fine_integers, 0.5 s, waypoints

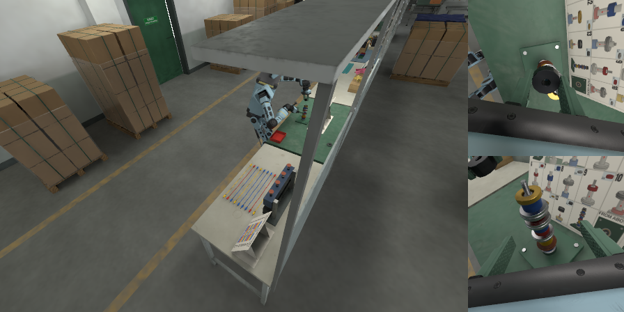R 447 -92 996, 76 52 -39, 57 -82 0, 101. L 490 25 1080, 20 0 -98, 77 -62 15, 38. Base. Camera 442 -2267 2272, -28 67 -69, 94 32 -7
44701,-9184,99641,-22679,-7006,-15044,10100,49010,2538,108017,27392,13309,2739,3836,0,0,0

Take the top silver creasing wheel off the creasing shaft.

44900,-8401,99812,-23192,-6688,-14834,9800,48504,5031,108156,28786,8442,3722,3254,3,-7,0
